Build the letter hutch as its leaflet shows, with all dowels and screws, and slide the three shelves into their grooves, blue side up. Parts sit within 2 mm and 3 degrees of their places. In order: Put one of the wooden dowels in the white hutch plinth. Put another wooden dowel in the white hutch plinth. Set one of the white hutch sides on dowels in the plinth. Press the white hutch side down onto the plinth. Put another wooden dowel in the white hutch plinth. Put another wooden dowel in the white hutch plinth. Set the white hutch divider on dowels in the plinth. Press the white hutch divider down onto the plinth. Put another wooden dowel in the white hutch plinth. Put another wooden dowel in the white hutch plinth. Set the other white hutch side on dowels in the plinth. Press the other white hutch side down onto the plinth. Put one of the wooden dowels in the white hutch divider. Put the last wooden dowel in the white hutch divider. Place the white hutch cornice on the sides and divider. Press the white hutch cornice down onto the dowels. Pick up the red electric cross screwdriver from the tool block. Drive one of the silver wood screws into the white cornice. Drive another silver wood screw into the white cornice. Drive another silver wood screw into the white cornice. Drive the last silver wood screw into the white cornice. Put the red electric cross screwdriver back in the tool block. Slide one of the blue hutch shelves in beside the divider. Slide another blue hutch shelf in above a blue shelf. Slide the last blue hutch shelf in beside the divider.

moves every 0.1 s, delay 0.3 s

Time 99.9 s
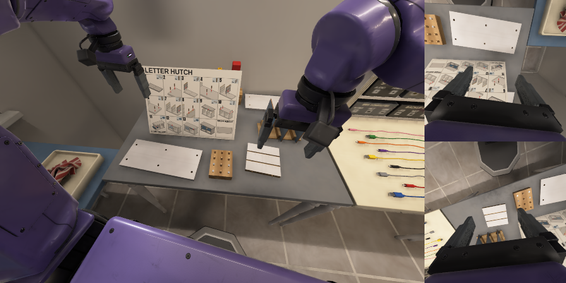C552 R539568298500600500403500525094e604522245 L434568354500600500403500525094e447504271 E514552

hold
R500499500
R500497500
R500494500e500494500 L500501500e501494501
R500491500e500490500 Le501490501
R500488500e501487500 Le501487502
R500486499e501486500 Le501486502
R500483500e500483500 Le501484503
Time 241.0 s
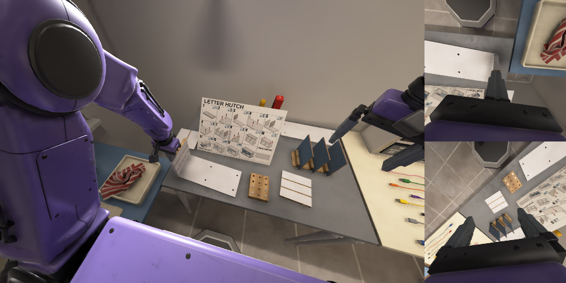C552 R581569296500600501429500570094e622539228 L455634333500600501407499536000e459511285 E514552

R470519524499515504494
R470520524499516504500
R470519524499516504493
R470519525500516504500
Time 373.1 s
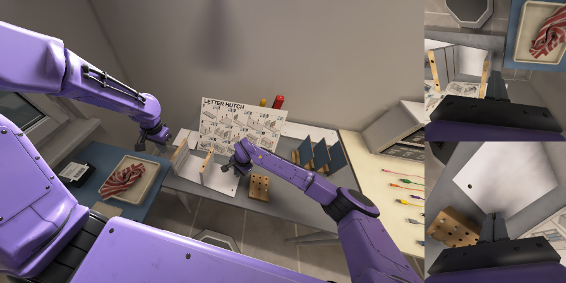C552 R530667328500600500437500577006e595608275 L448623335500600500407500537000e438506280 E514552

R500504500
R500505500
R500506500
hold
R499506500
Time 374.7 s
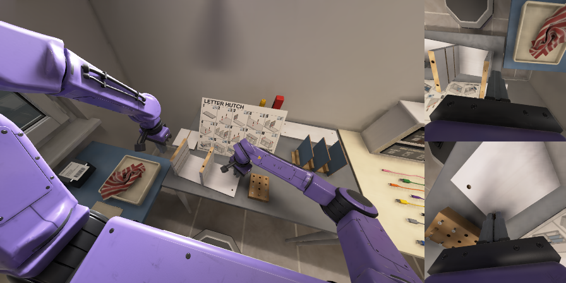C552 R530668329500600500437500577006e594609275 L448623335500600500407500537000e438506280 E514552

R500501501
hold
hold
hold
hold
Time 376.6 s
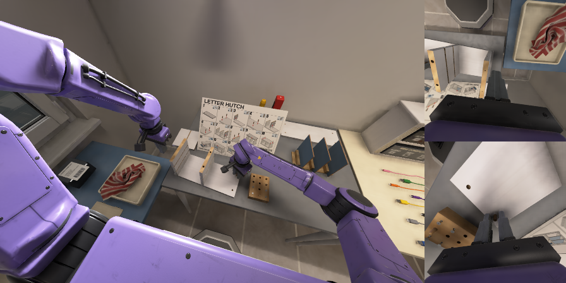C552 R530668328500600500437500577018e595608275 L448623335500600500407500537000e438506279 E514552

R507482489500512500500
R510492485500517500500
R511497483500519500500e512508486
R511499483500520500500
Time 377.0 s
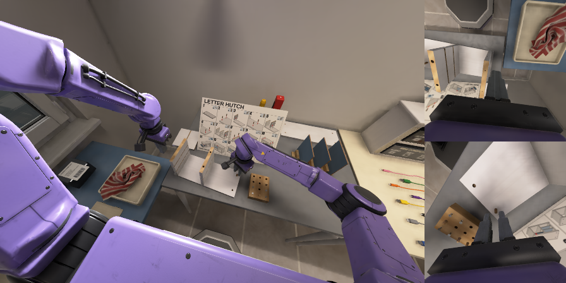C552 R531658327500600500440500580018e598604275 L448623335500600500407500537000e438506280 E514552

R512499482500520500500
R512499482500520500500
R512500482500520500500
R512500482500520500500
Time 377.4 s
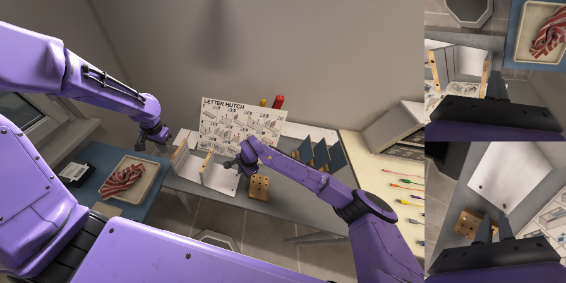C552 R534657322500600501458499591018e601606271 L448623335500600500407500537000e438506280 E514552

R512500481499519500500
R512499481499519500500
R511499482500520500500e510507482
R511499482500520500500e509507481
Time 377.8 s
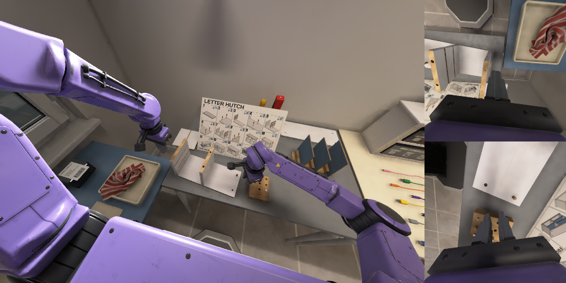C552 R539656314500600501486499599018e608608264 L448623335501600500407500537000e438506280 E514552

R513500482500519500500e510506481
R517503483500516500500e512503479
R520508485500513500500e513502476
R519516489499508500500e510503477
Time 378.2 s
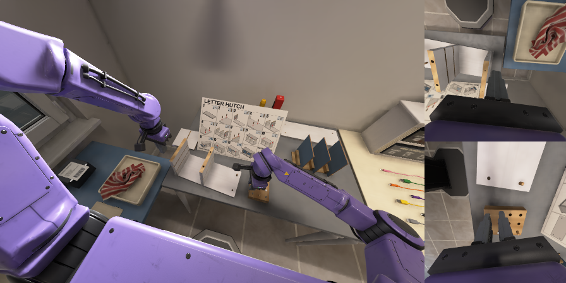C552 R543656307500600501512499599018e611610257 L448623335501600500407500537000e438506280 E514552

R516524493e506505480
R510525497
R504519499
R501510501
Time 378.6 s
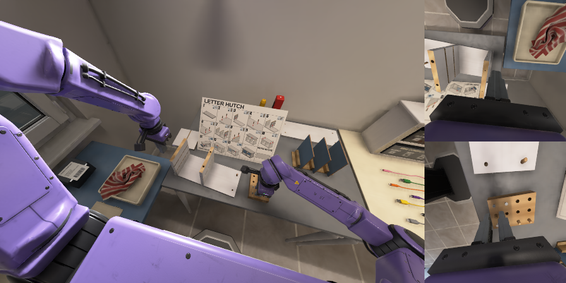C552 R550660302500600500526500596018e615611248 L448623335500600500407500537000e438506280 E514552

R500504500
hold
hold
hold
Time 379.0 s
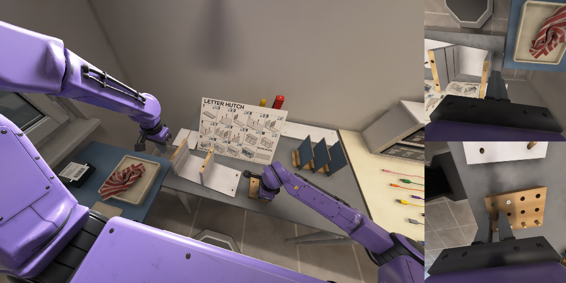C552 R552666302500600500527500596018e615613246 L448623335500600500407500537000e438506280 E514552

R500500500500500500482
hold
hold
hold
hold
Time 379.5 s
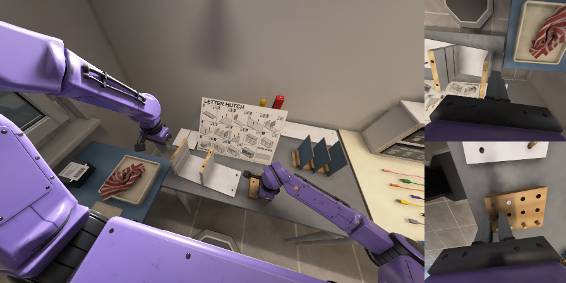C552 R552666302500600500526500596006e615613246 L448623335500600500407500537000e438506280 E514552

hold
hold
R500493500
R499486500
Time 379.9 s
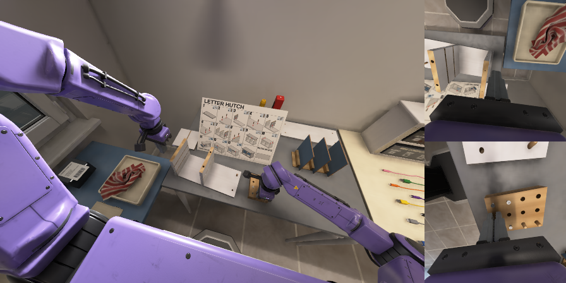C552 R552666302500600500526500596006e615613246 L448623335500600500407500537000e438506280 E514552

R499474500501499500500
R498469501500497500500
R494476502500491500500
R490489503499485499500e495497513
